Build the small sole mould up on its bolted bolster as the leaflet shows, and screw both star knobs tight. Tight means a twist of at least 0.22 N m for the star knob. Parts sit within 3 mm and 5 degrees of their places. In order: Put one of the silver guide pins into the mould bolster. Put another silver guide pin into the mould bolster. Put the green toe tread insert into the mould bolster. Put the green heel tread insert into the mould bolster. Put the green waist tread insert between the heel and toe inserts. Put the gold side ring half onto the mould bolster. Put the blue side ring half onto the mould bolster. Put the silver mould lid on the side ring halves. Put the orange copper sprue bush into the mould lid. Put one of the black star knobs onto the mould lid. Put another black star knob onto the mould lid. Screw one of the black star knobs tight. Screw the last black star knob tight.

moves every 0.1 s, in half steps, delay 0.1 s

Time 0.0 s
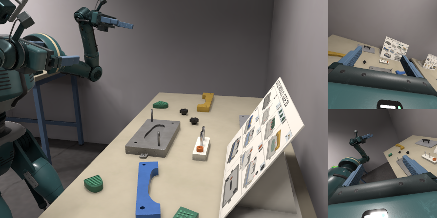C519 R432526453537512592588526461110e375586403 L462516571589516457460481410110e409576627

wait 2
L502502497502502501500
L506506492507506505500e507494500
L510512485511508505500e511490498
L512516479514512508500e513488499
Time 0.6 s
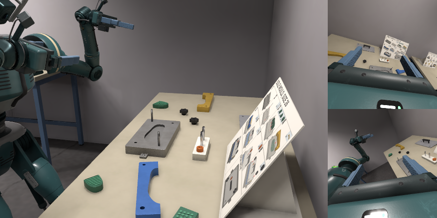C519 R432526453537512592588526461110e375586403 L463518570587520455458484411110e411575627

L514518473519516511500e516480501
L515522471524518512500e519474501
L516528470525520513500e519474501
L518532471529522515500e518468503
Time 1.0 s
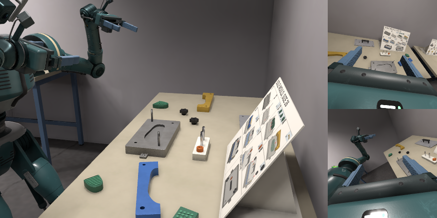C519 R432526453537512592588526461110e375586403 L465522565580532450449493414110e413571627

L517536473532524517500e518464503
L514540476532526517500e517466500
L513542482532526517500e514466500
L512544489533526518500e509460504
